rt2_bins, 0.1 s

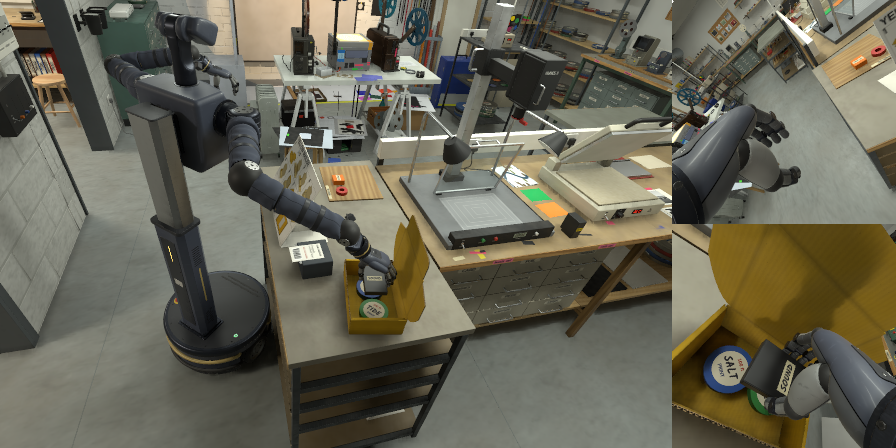R -18 -799 997, 0 0 -100, 55 -84 0, 64, tips 15 8 124, 21 87 125, 4 87 125, -13 87 122, -27 82 109. L 445 210 1200, 13 -11 -99, -75 64 -17, 44, tips 15 -17 124, 21 -76 125, 4 -76 125, -13 -76 121, -28 -79 110. Base. Camera -805 -1044 1860, 69 35 -63, 50 -86 8

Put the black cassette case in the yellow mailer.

0 123 123 121 128 128 128 125 128 128 128 128 128 128 128 128 128 128 128 128 128 128 128 128 128 128 128 128 128 140 128 128 128 128 128 128 128 128 128 128 128 128 128 128 128 128 128 128
